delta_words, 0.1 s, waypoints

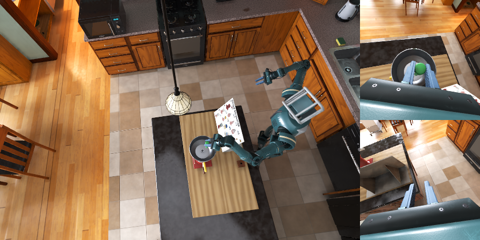R 584 1629 1066, -74 67 2, 3 1 100, 24. L 96 1463 456, -65 74 19, 28 -1 96, 24. Base. Camera 2900, -6 91 40, 100 7 0

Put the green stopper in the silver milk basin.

R right 0 tipaway 0 L left 25 down 44 away 2 cw 1 tipleft 1 close 24 B500501500
